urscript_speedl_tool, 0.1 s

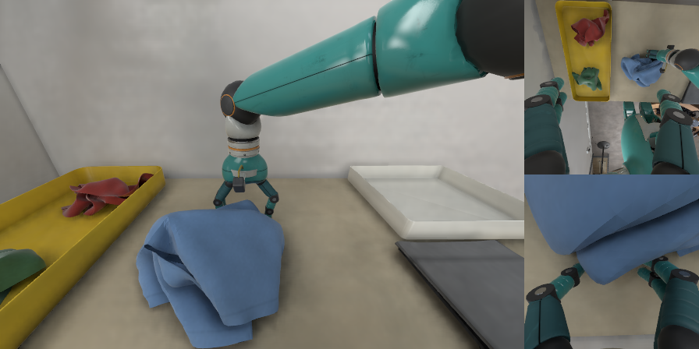R -34 264 339, 0 100 0, -100 0 0, 76, tips 0 -47 146, 12 46 147, -12 46 147. L -297 -183 309, 0 100 0, 100 0 0, 126, tips 0 75 145, 12 -74 147, -12 -74 147. Base. Head 0 26. Camera 291, 0 44 90, 100 0 0

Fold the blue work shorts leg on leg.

speedl(in_tool([-0.001, -0.001, 0.005, 0.00, 0.00, 0.00]), a=5) # right
rq_move(101) # right
set_thumb([0.000, 0.000, 0.000]) # right
set_index([0.000, 0.000, 0.000]) # right
set_middle([0.000, 0.000, 0.000]) # right
speedl(in_tool([0.000, 0.000, 0.000, 0.00, 0.00, 0.00]), a=5) # left
rq_move(0) # left
set_thumb([0.000, 0.000, 0.000]) # left
set_index([0.000, 0.000, 0.000]) # left
set_middle([0.000, 0.000, 0.000]) # left
set_base([0.000, 0.000, 0.00])
set_head([0.00, 0.00])
